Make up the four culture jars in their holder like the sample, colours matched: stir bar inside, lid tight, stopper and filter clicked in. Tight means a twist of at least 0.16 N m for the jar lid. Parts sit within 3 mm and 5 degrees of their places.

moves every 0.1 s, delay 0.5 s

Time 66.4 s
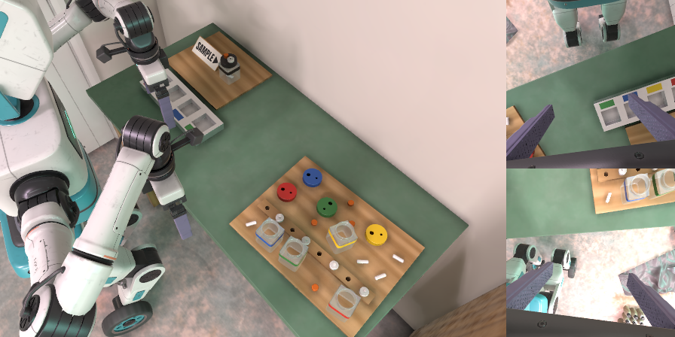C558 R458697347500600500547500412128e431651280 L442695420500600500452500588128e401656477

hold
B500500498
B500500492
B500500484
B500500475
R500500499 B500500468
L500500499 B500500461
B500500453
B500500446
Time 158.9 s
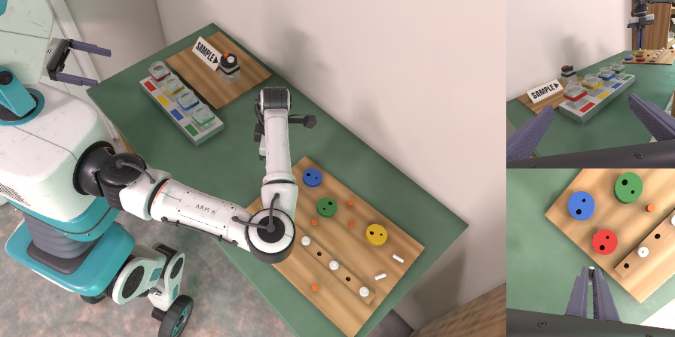C558 R512727396501600500483500402008e511668321 L383721485597521490490500400128e266680444

R465495538501502501500
R466495537500502500500
R467497536500502500500e492496548
R467499536501502500500e487495545
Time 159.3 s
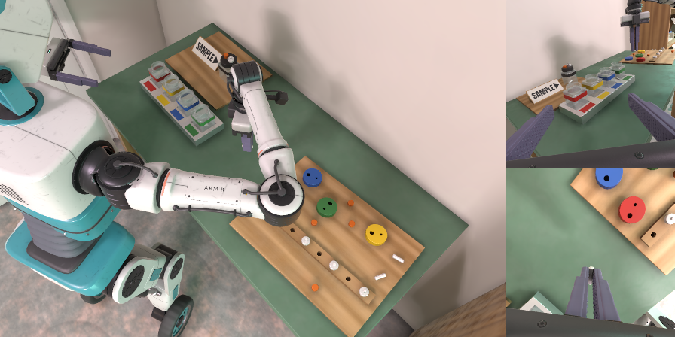C558 R496724412501600500479500402008e516668340 L383721485597521490490500400128e266679444

R466500537501502500500
R465500537
R465499537501501501500
R466498537501502501500
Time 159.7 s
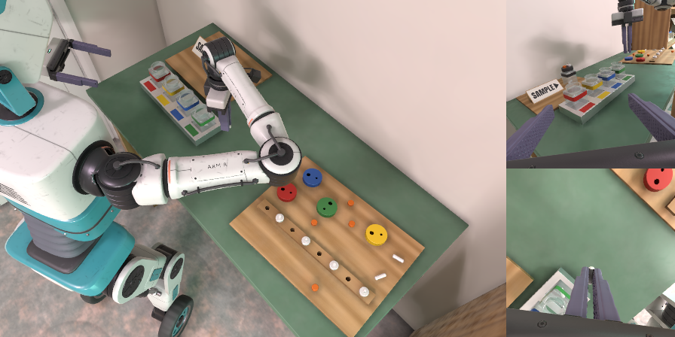C558 R481722428500600499476499403008e515668363 L383721485597521490490500400128e266680443

R470499534
R474502529501501500500
R482505520
R489508513
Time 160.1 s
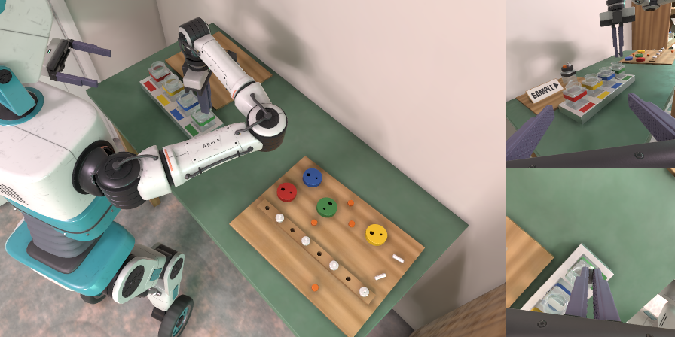C558 R465722444501600499474499404008e508667384 L383721485597521490490500400128e266680443

R495509507
R499508502
R500505500
hold
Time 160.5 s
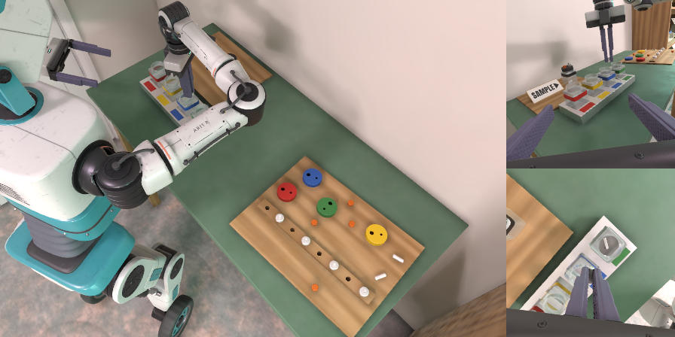C558 R452722459500600499471499404008e497666400 L383721485597521490490500400128e266680443

hold
hold
R500500500500500500509
hold
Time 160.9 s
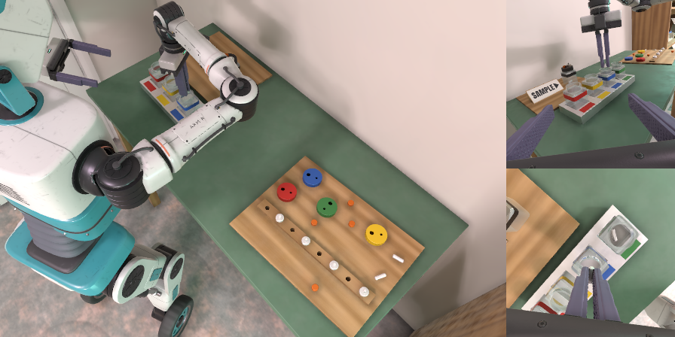C558 R449725462500600500471500404008e494668403 L383721485597521490490500400128e266680443

hold
hold
hold
hold
hold
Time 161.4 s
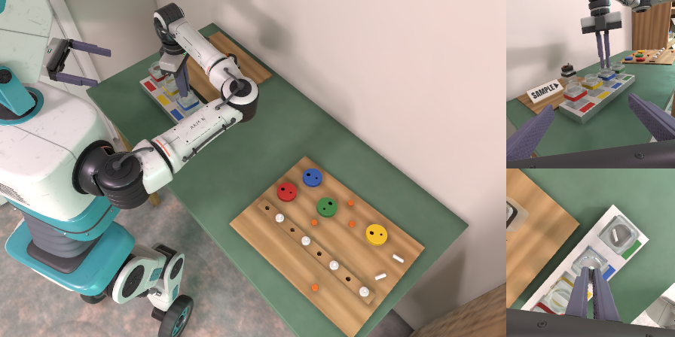C558 R449726462500600500471500404008e494668403 L383721485597521490490500400128e266680443

hold
hold
R502493499500500500504
R504487497500500500506
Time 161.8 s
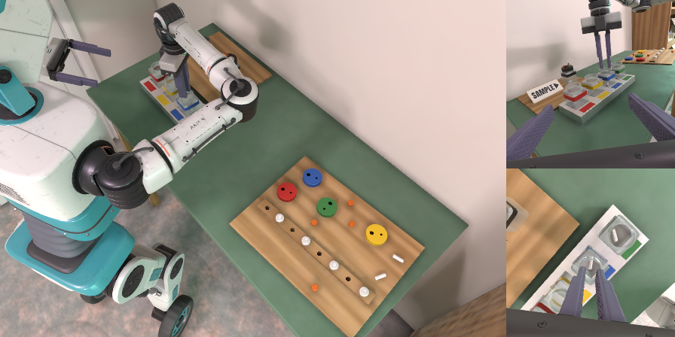C558 R449726462500600500471500404017e494668403 L383721485597521490490500400128e266680443

R508488491500501500500
R513494484500501500507
R518498476500502500500
R522499468
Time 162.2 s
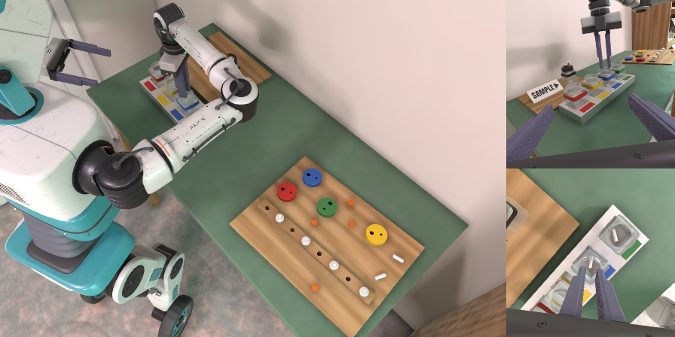C558 R449726462500600500471500404017e494668403 L383721485597521490490500400128e266680444

R526500461499502500500
R529501458499503500504
R531502458499503500500
R532502459499503499500
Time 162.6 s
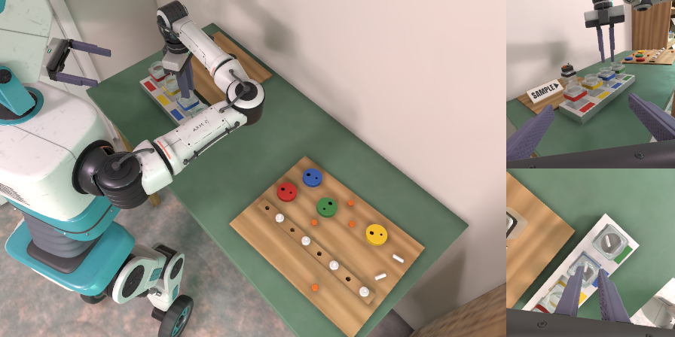C558 R453721457500600500470500405024e497666399 L383721485597521490490500400128e266680443

R534502462e515499452
R536503464499502499500e511498452
R538504465498503498500
R539504465498503498504
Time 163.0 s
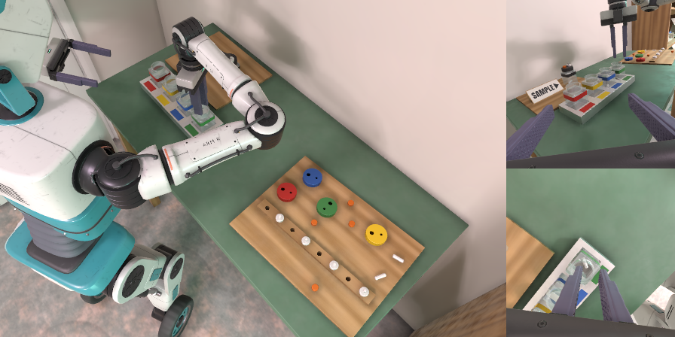C558 R465721440500600500467500406028e508667383 L383721485597521490490500400128e266680443

R540504466498502498500
R540504467499502498500
R542505468499503497500
R543506468498503497500
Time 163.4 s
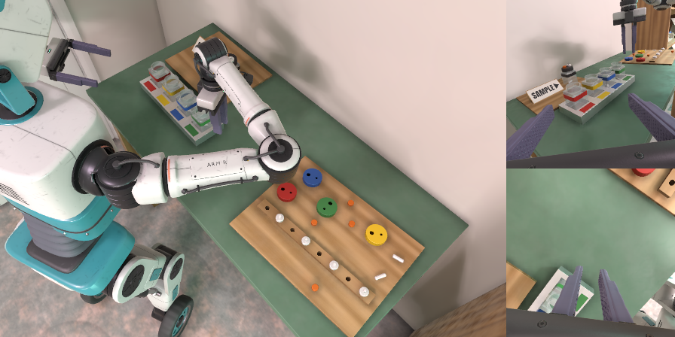C558 R481723424501600500463501407028e515667361 L383721485597521490490500400128e266679444

R542505469498502497497
R541505470498502497500
R541505470498502497500
R542504469499502497500
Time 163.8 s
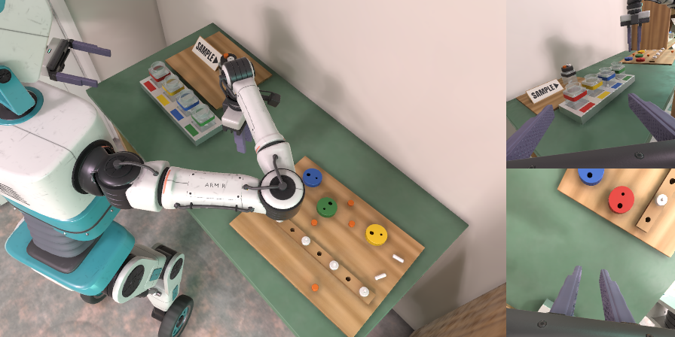C558 R498724409504600499460501408032e516668341 L383721485597521490490500400128e266679444

R542504469499503497500
R542504469499503497500e491501481
R541505469498502497500e492502484
R541504468498502497500e493500486
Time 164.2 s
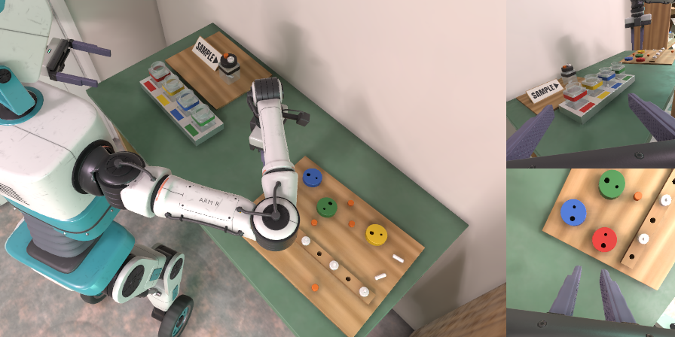C558 R517727396508600496457500410029e512667325 L383721485597521490490500400128e266679444

R541503468499502498500e495499489
R542503469499502497500
R544503470499503497500
R543503469498503497500
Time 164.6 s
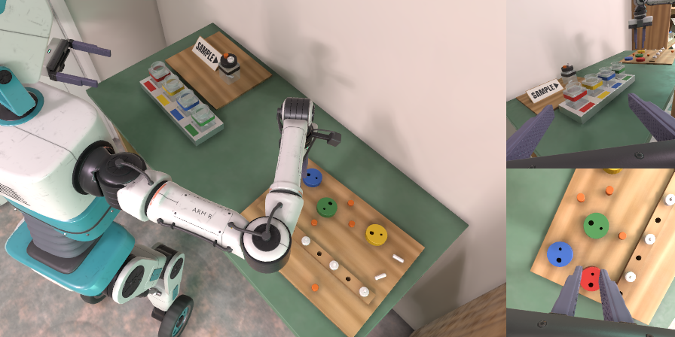C558 R535729382511599494453500412029e508667315 L383721485597521490490500400128e266680443

R542503469498502497500
R541504469498502497500
R540504470499502497500
R540503470499502497500
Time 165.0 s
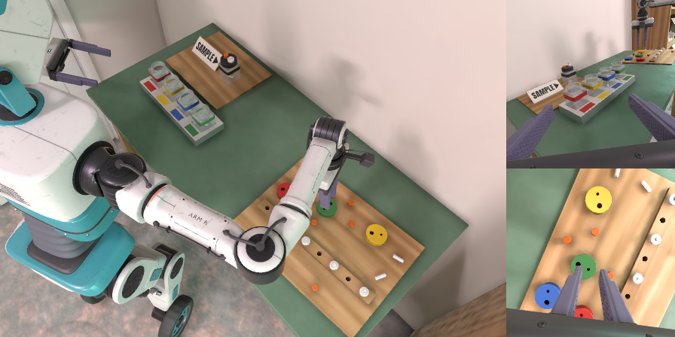C558 R554730368514599492451500413029e505667310 L383721485597521490490500400128e266680443

R540503469498502497500
R540504471498502497500
R536506475498502497500
R530510480499502497500
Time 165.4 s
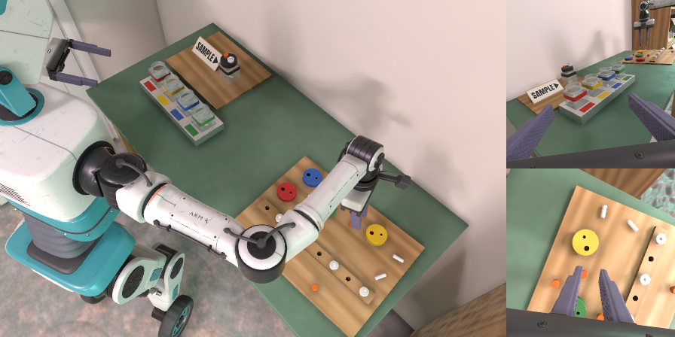C558 R572732355516598489447499415029e506666310 L383721485597521490490500400128e266680443

R521516486
R513520492
R506518497499500499500
R502514500
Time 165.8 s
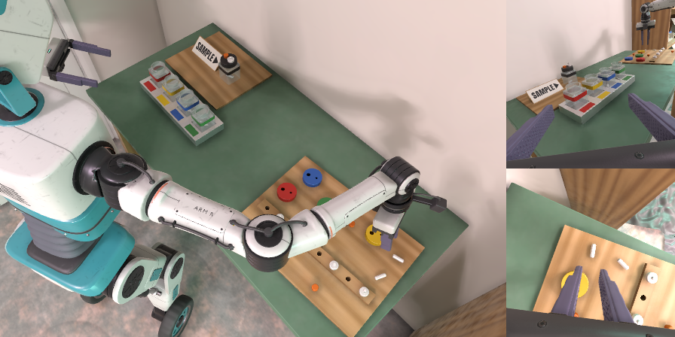C558 R589734341519597487445499417029e509667316 L383721485597521490490500400128e266680443

R500510500
R500507501
R500506501
R500506501
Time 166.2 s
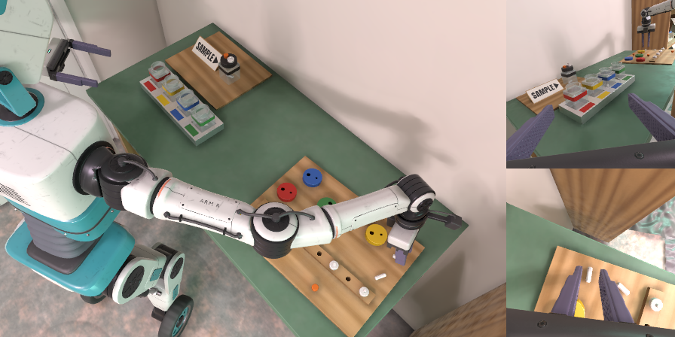C558 R597741336520597486444500417029e512670323 L383721485597521490490500400128e266680443

hold
R500501500
hold
hold
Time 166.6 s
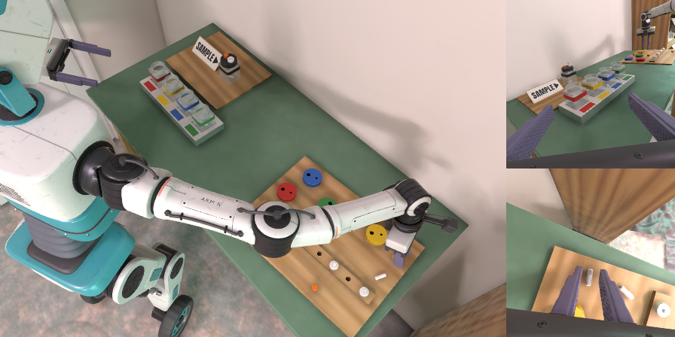C558 R597745336521597485444500417029e512671324 L383721485597521490490500400128e266680443

R499503502
R498504504500500500496
R499503503
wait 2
R500500500500500500496
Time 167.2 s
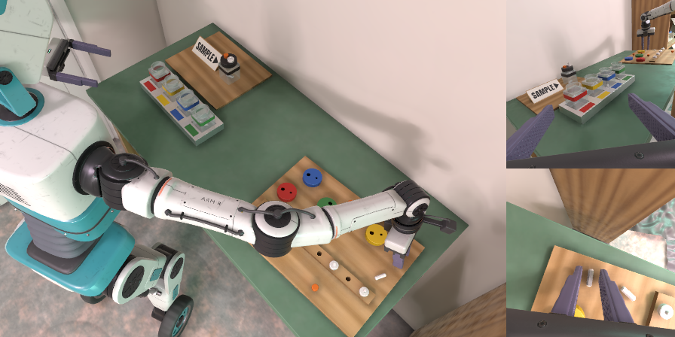C558 R598746336521597485444500417029e512671324 L383721485597521490490500400128e266680443

hold
R500500500500500500496
hold
R500500500500500500496
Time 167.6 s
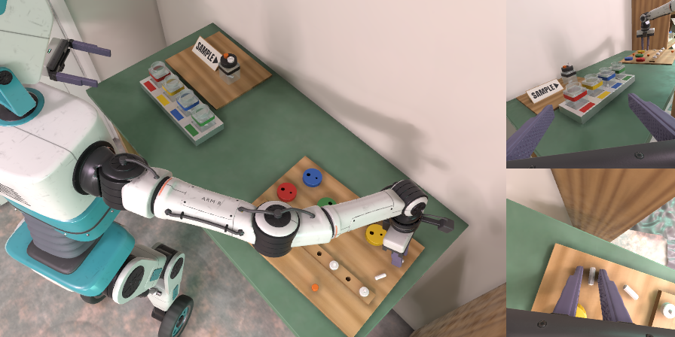C558 R597747337521597485444500417026e512671324 L383721485597521490490500400128e266680443

hold
R500500500500500500496
hold
R500500500500500500497
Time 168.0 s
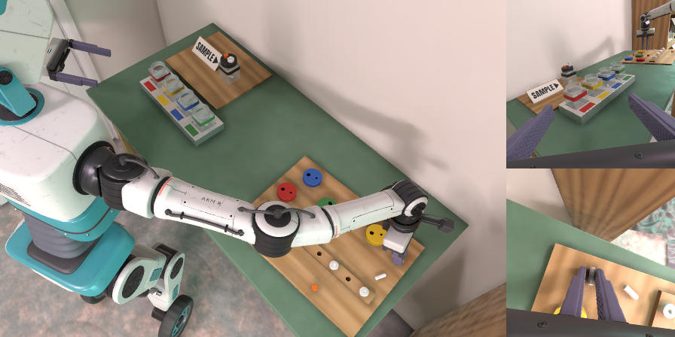C558 R597747337521597485444500417018e512671324 L383721485597521490490500400128e266680443

hold
hold
hold
R500492500
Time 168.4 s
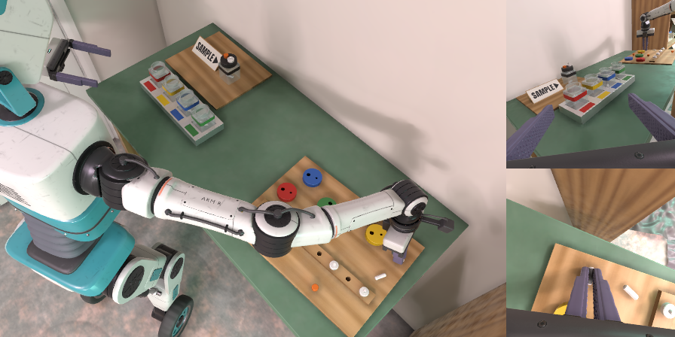C558 R597747337521597485444500417009e512671324 L383721485597521490490500400128e266680443

R499484501
R496478502
R493477505500501500500
R485483512500503500500
R476490520500504500500
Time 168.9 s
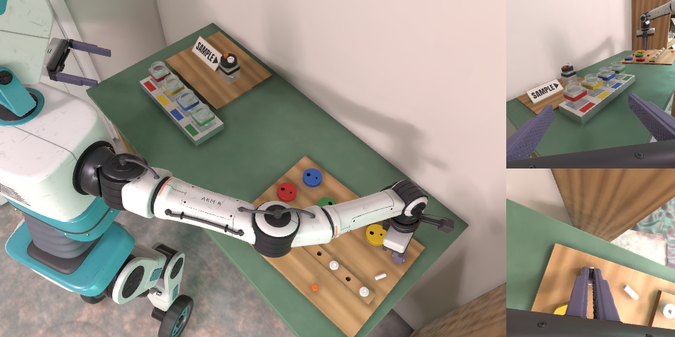C558 R597747337521597485444500417008e512671324 L383721485597521490490500400128e266680443

R468493525500504500500
R463494527500505500500
R460495532500506501500
R460496535500506501500
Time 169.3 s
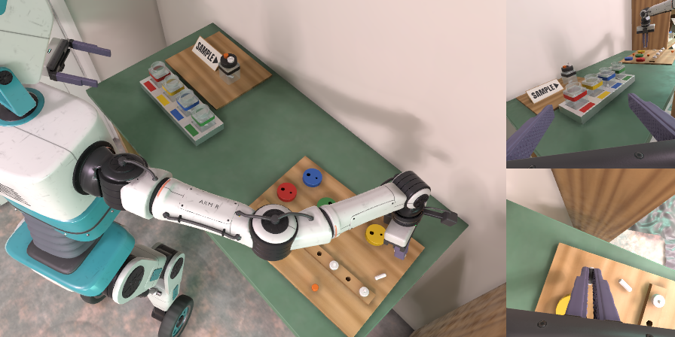C558 R595739338521597485443500418008e511669321 L383721485597521490490500400128e266680443

R460496535500506501500
R459495533501506501500
R458494532501506501500
R457493532500505501500
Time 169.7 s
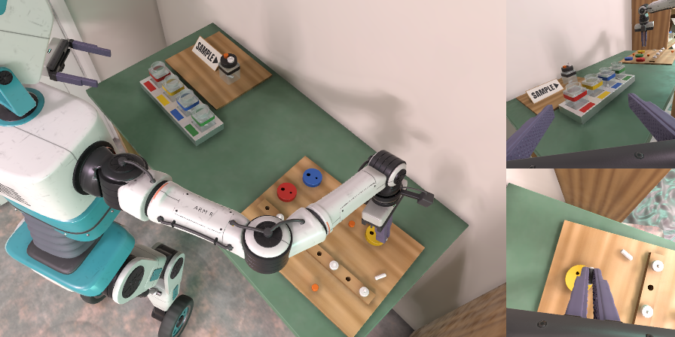C558 R582735348521596484438500422008e508667314 L383721485597521490490500400128e266680443

R457493532500505501500
R459493532500506501500
R460495534500506502500
R459497535500506502500
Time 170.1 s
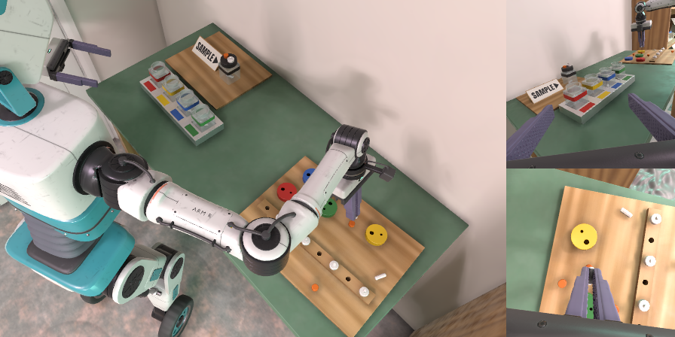C558 R565733363520596482431501427008e508666314 L383721485597521490490500400128e266680443

R459497533500506501500
R460496530500506500500e508503526 Le500501500
R461495530500505500500
R461495532500505501500
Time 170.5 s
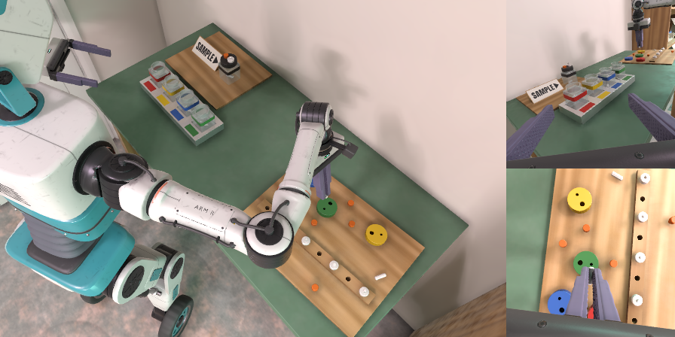C558 R547729376519596480425501433008e510667318 L383721485597521490490500400128e266680443

R460496532500506501500
R460496531500506501500
R459496531501506501500e502496539
R458495532501506501500e500486540
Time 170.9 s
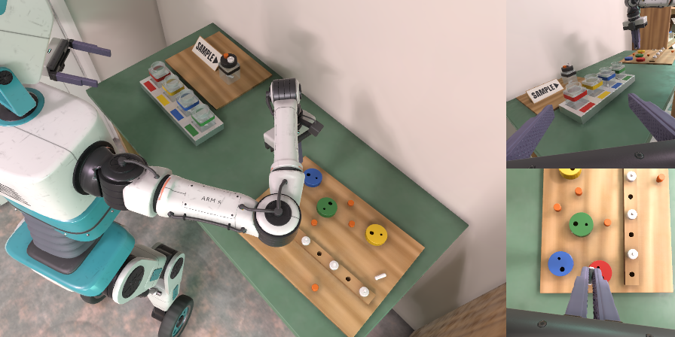C558 R529728390516596479420500440008e514670330 L383721485597521490490500400128e266680443

R458494533500506500500e496482543 Le500498500
R458494533500505500500e493478544
R459495534500505501500e489475544
R460495534501505501500e485472542
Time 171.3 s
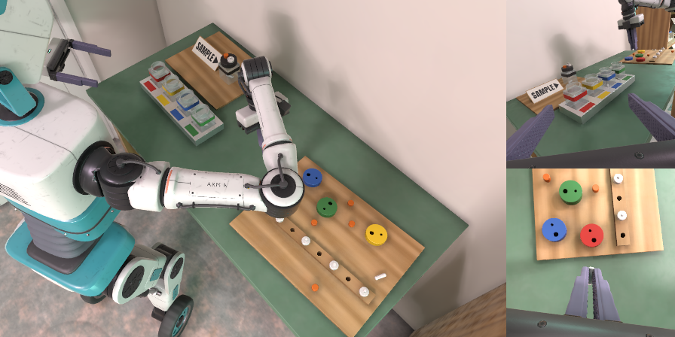C558 R511725404514596477415500447008e516672346 L383721485597521490490500400128e266680443

R463496535501505500500e481473541
R465497536501505500500e479482542
R466499539501505501500e477492542
R466501540501504501500
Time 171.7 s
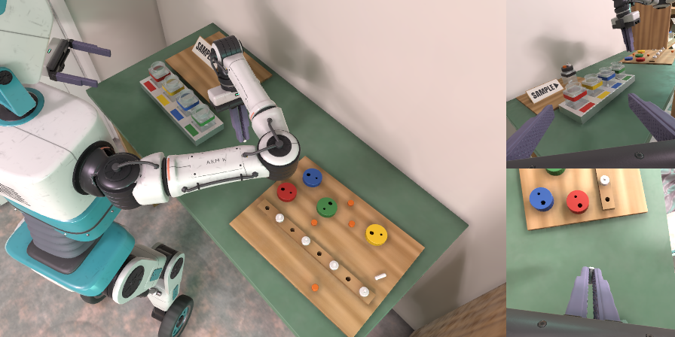C558 R493723418512596476411500455008e514665365 L383721485597521490490500400128e266680443

R466501541500504500500
R464499541500504500500
R464500540501504500500
R465500540502504500500
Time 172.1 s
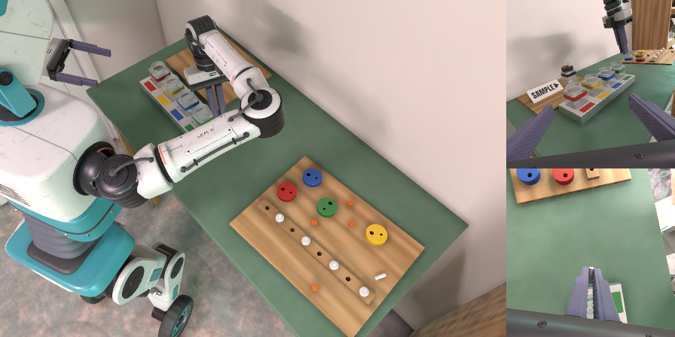C558 R476721433511596476408501462008e506654384 L383721485597521490490500400128e266680443

R466501539501503500500
R467501537501503500500
R471501534501503500500
R476501530501503500500
